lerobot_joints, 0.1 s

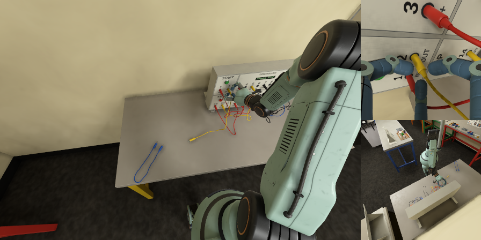R joints 31 37 118 -53 -49 -140, 586 -179 208, 87 17 -45, -48 24 -84, 23, tips 0 -19 133, 17 10 132, -17 10 132. Torso joints 320. Base. Head -9 54. Camera 40 199 762, 58 -9 -81, -15 -99 0
{"j1.pos": 30.5, "j2.pos": 36.7, "j3.pos": 118.1, "j4.pos": -52.6, "j5.pos": -49.5, "j6.pos": -140.1, "grip.pos": 16, "thumb_x.pos": 0.0, "thumb_y.pos": -19.5, "thumb_z.pos": 132.8, "index_x.pos": 17.1, "index_y.pos": 9.9, "index_z.pos": 132.4, "middle_x.pos": -16.8, "middle_y.pos": 10.0, "middle_z.pos": 132.2, "t1.pos": 320.0, "forward.pos": 0.0, "left.pos": 0.0, "turn_left.pos": 0.0, "pan.pos": -8.7, "tilt.pos": 54.4}

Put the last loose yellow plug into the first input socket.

{"j1.pos": 31.3, "j2.pos": 35.6, "j3.pos": 119.4, "j4.pos": -53.4, "j5.pos": -49.9, "j6.pos": -140.1, "grip.pos": 16, "thumb_x.pos": 0.0, "thumb_y.pos": -19.1, "thumb_z.pos": 132.0, "index_x.pos": 16.5, "index_y.pos": 9.3, "index_z.pos": 131.6, "middle_x.pos": -17.1, "middle_y.pos": 9.5, "middle_z.pos": 131.8, "t1.pos": 320.0, "forward.pos": 0.1, "left.pos": 0.0, "turn_left.pos": 0.0, "pan.pos": -8.5, "tilt.pos": 54.3}
